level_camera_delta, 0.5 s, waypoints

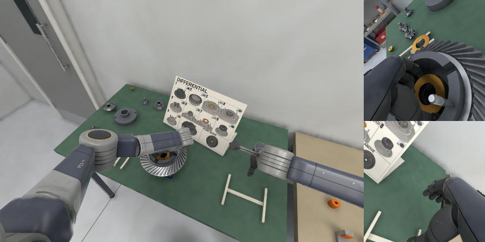R 269 580 308, 0 100 0, 47 0 88, 83, tips 15 -2 124, 21 96 125, 4 96 125, -13 97 121, -27 96 107. L -95 729 438, 0 100 0, 93 0 -37, 49, tips 15 -3 125, 16 -89 125, 6 -45 64, -10 -42 57, -22 -41 52. Base. Camera 799, 0 74 67, 100 0 0

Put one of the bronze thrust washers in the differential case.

R500500500500500500500t500501501i500500500m500500500r500500500l500502500 L502502502500500500485t500493500i500507501m500500500r500501500l501501501 B500500501
